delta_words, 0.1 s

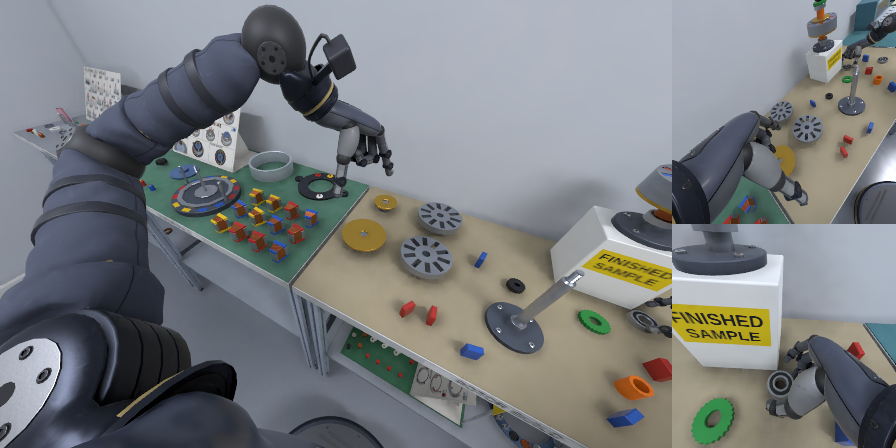R 692 486 225, -39 84 38, 71 1 71, 42, tips 15 8 124, 15 86 125, 6 44 75, -10 40 66, -21 39 60. L 51 218 344, 15 97 -21, -82 0 -58, 72, tips 15 12 123, 15 -105 124, 6 -44 74, -10 -40 66, -22 -39 60. Base. Camera 521, 0 69 73, 100 0 0

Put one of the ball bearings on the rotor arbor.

R down 14 tipaway 0 close 1t500500500i500500500m500500500r500500499l501500499 L right 0t500500500i500500500m500500500r500500500l500500500
